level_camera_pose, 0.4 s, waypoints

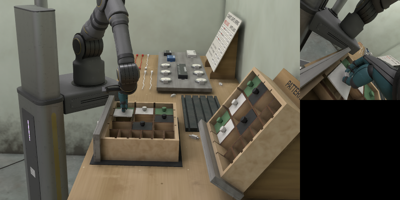R -91 499 1382, -1 98 17, -9 -18 98, 9, tips 13 28 104, 18 51 105, 3 48 105. Base. Camera 593, 0 32 95, 100 -1 0
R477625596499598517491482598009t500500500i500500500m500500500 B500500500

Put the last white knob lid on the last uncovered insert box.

R477628595499598517491482598000t503517493i499485494m500496498
